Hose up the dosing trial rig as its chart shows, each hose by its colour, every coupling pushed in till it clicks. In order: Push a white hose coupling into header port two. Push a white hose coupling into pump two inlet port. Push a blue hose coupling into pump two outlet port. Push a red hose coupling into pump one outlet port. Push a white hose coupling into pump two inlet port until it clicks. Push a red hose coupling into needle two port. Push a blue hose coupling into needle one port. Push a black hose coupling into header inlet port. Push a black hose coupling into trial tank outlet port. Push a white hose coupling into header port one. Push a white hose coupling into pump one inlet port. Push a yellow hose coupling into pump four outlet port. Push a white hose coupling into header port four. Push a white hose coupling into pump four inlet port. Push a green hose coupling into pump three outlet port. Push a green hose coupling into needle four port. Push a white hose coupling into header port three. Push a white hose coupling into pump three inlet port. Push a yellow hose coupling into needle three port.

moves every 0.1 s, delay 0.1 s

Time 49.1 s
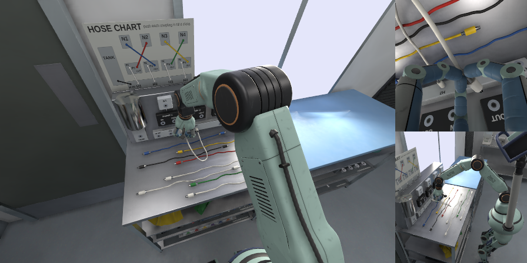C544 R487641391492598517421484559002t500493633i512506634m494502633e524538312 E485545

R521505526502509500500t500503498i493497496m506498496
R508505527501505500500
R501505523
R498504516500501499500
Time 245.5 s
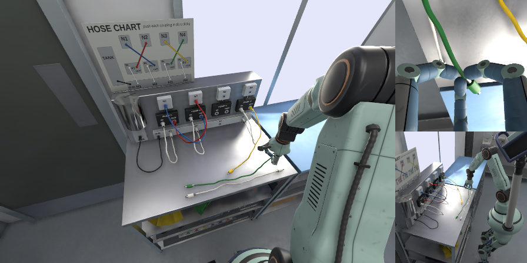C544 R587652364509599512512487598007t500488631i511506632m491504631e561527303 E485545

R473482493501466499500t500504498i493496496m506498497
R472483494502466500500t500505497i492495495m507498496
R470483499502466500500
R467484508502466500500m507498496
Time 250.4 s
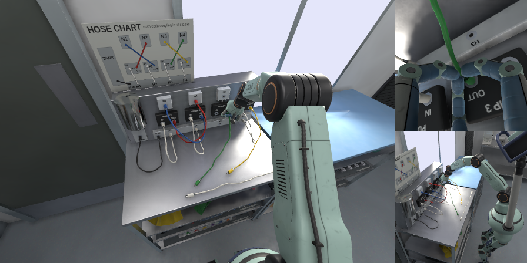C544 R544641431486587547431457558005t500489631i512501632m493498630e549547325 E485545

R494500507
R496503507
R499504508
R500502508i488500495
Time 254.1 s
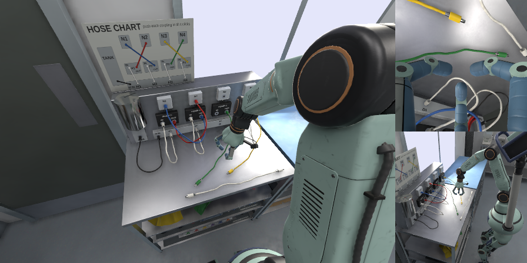C544 R525642354487599499421488439029t500478633i519511632m481511632e542520292 E485545

R463515470500467499500
R463518476500468499500
R464522481500470499500
R469526489500476500500
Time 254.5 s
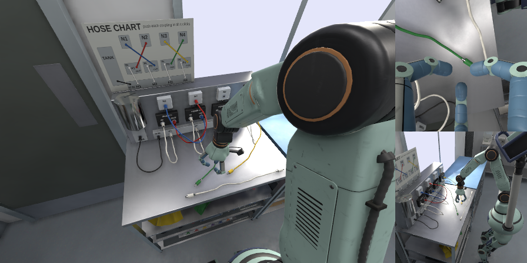C544 R509650343491599493458490410029t500478633i519511632m481511632e534522294 E485545

R475528496500481500500
R483527502500488501500
R491522505500494501500
R497513503
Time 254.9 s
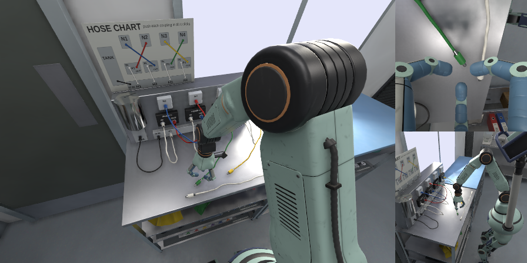C544 R502660342493599491476490403029t500478633i519511632m481511632e528528302 E485545

hold
hold
hold
R503510505501501500500
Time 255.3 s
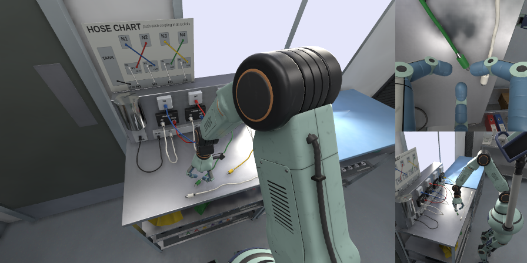C544 R501662343493599492477490403029t500478633i519511632m481511632e527529303 E485545

R505521510501502500500
R504526510500502500500
R503526507500502500500
R501521503
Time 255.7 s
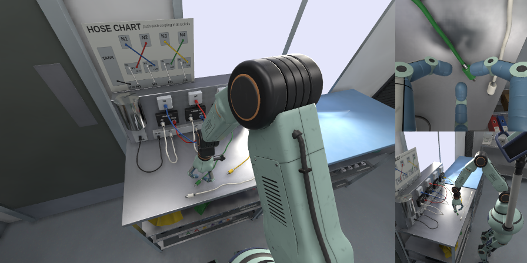C544 R503672346492599492474490404029t500478633i519511632m481511632e526535310 E485545

R500516501
R500509500
hold
hold
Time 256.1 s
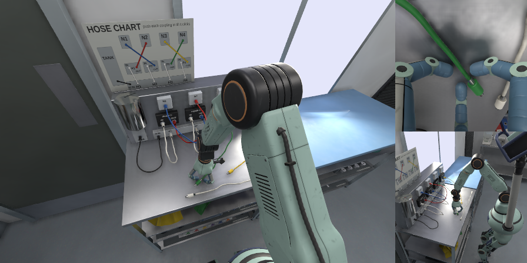C544 R503676347492599493474491404027t500479631i519511632m481511632e525538313 E485545

R499503497t500498503
R497503496i500500501
R497503496t500498503
Rt500497504
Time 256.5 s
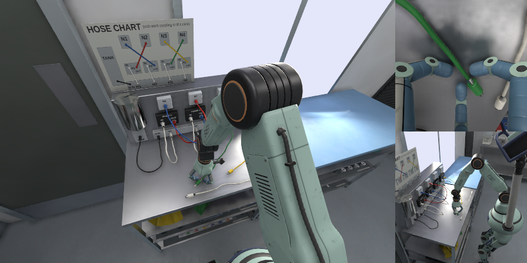C544 R502676346492599493474492404027t500479631i519511632m481511632e524538312 E485545

R499503498
hold
Rt500502502i496498500m504497500
Rt500503501
R499503499499500500500t500503501i495497500m504497500
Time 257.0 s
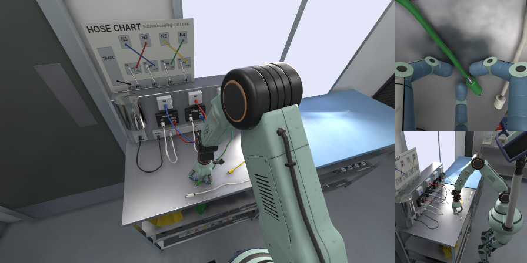C544 R502676346492599494474492404024t500480631i517510633m482510633e524538312 E485545

Rt500502501i496498500m504498500
Rt500502501i496498500m504498500
Rt500502502i496498501m504498500
Rt500502502i496498501m505498500
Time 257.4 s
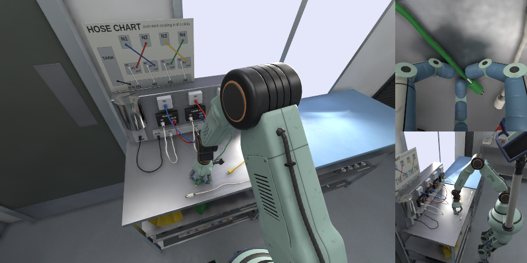C544 R502676346493599493474492404015t500484631i512507632m487507633e524538312 E485545

Rt500503502m505498500
Rt500503501i498498500m505498500
Rt500504501i500499500m501500500
Rt500504501m500501499
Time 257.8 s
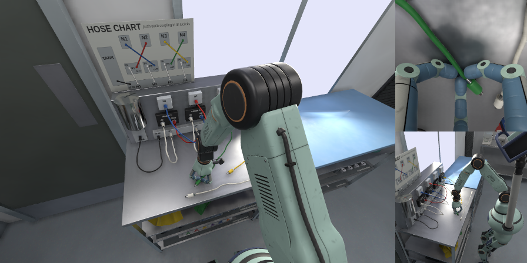C544 R502676346493599493474491404009t500487632i511507633m490505634e524538312 E485545

R500503499t500504501m500501499
Rt500500499i497497499m504498498
Rt500502498i494495496m508496496
Rt500504497i491493494m510495494
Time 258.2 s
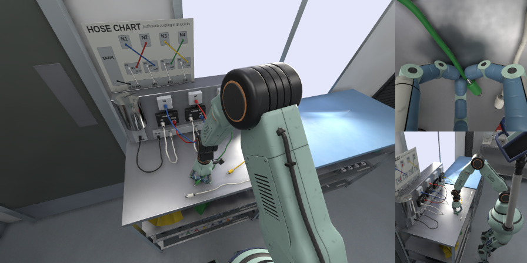C544 R502676346493599493474491404008t500489632i511507633m490505633e524538312 E485545

Rm510496494
hold
hold
hold
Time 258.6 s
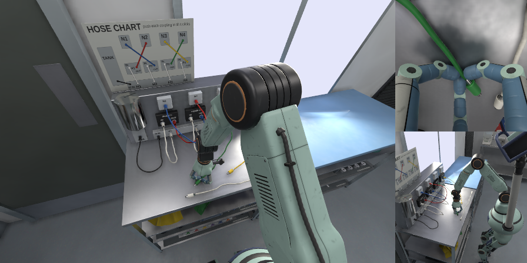C544 R502676346492599493474491404005t500489631i510507632m492502632e524538312 E485545

R500498499
R500494499
R502485500500502500500i493495495m507498495
R505477502500504500500t500502499i495496497m505500497
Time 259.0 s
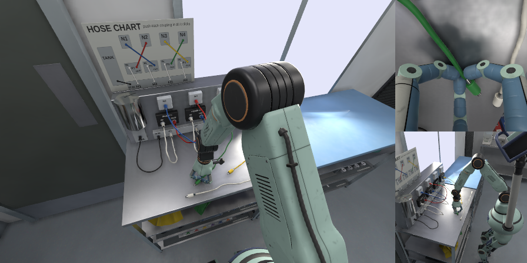C544 R503673346492599493473491404005t500489631i510507632m492502632e525536310 E485545

R511469506500508501500t500501500i496497498m504500498
R517463512500512501500
R524459518500517501500
R529457524500521501500t500503498i494496496m505500497
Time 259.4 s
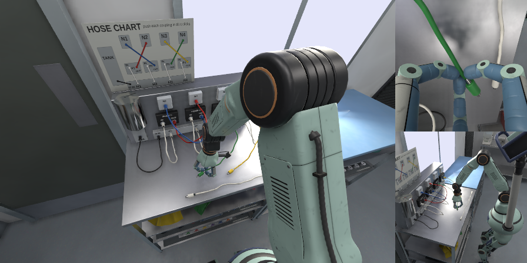C544 R511655352489599495453491412006t500489632i511507633m492502632e533527303 E485545

R533457528501524502500m506499496
R534460529501525501500t500504498i493495496m507499496
R535462531501526501500t500504497i492495495m508498495
R536465533501527501500t500505497i491494494m509498495
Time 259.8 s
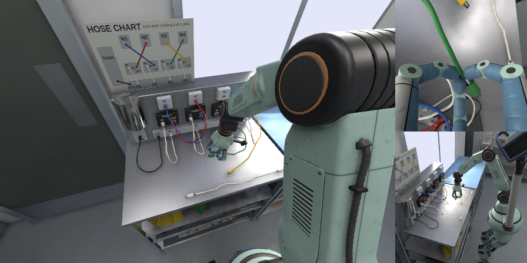C544 R524640363486599501427490432005t500489632i510507633m492502632e541522296 E485545

R538467534502528501500
R539469534502529501500m509498494
R540471535502530501500t500505497i491494494
R541474536503530500500
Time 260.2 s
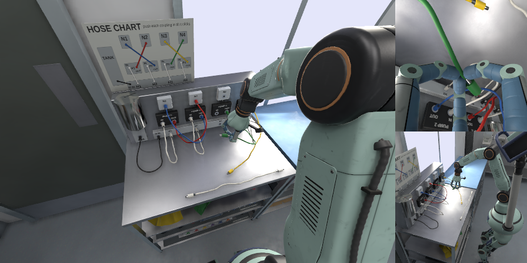C544 R543624381486598511404489475005t500489632i510506633m492502632e547522297 E485545

R542478536503531500500
R542481537503531500500
R543484539503532499500
R543487540503532499500
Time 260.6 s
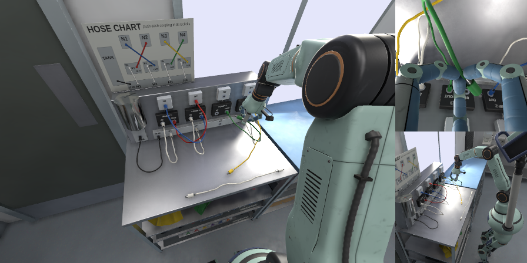C544 R559617395492598519402490515004t500489632i510506633m492502632e552526303 E485545

R540492542503531499500
R537496543503530499500
R530499542503525498500
R522501541502520498500
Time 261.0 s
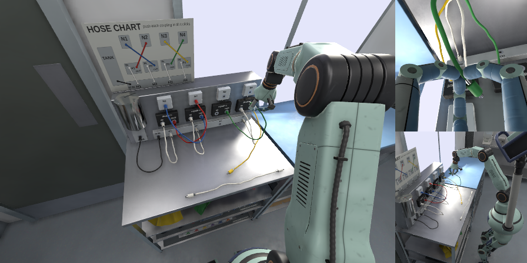C544 R575614413502597523417489554004t500489632i510506633m492502632e558536315 E485545

R512503537502514499500
R505504531502509499500
R500504524501505499500
R497503517m508498495
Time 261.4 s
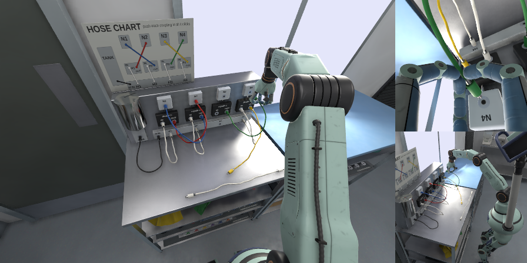C544 R579615427507597523426489567004t500490632i510506633m492502632e560550326 E485545

R498502509t500503498i494496496m506500497
R499500503t500502499i495497497m504500498
hold
hold
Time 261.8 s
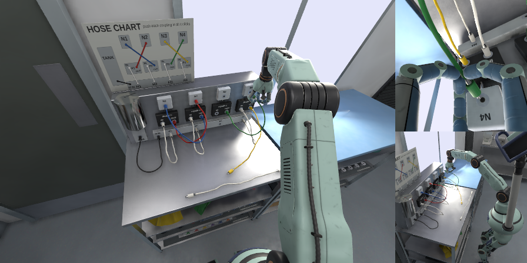C544 R578615429507597524426489567005t500489632i511506633m492501632e560553329 E485545

hold
hold
hold
hold
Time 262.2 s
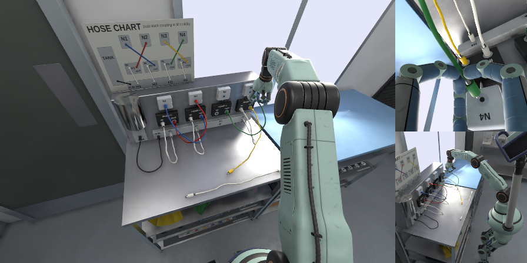C544 R578615429507597524426489567005t500489632i511506633m492501632e560553329 E485545

hold
hold
R499501504
R498502509
R498503510
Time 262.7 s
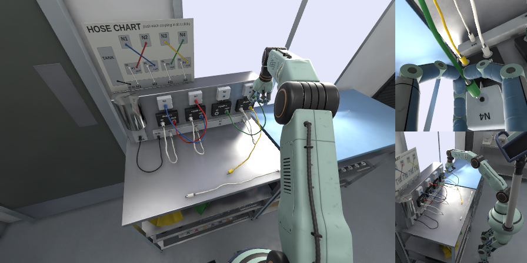C544 R578615430507597524426489567005t500489632i511506633m492501632e560556330 E485545

R498503509
R499502507
R500502506
R500502506
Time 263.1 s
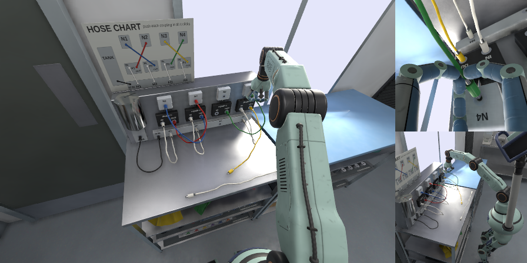C544 R577617434507597524426489567005t500489632i511506633m492501632e560562334 E485545

R500502506
R500501505
R499500504i494497497m505501498
Rt500504497i493497496m505500497
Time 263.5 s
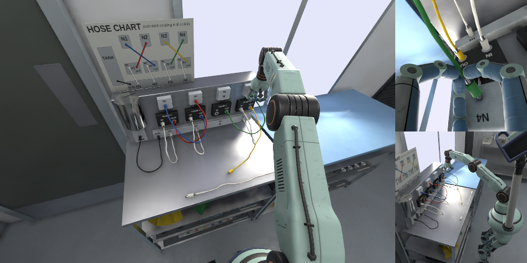C544 R577617436507597524426489567005t500488633i511505633m493501631e560566336 E485545

Ri492497496m506500497
R499499502t500505496i491496495m507500496
Rt500506496i490496494m507500496
Rm508499495
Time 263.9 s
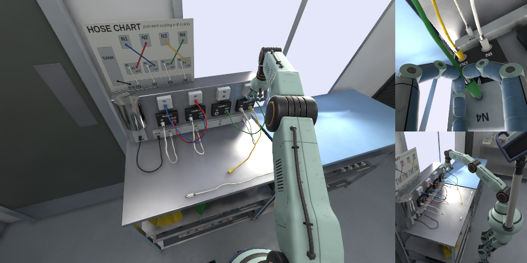C544 R577617436507597524426489567004t500489632i511504633m494500631e560567336 E485545

Rt500506496i489496494
R498499503
R498499503501500500500
R499497503505499501500
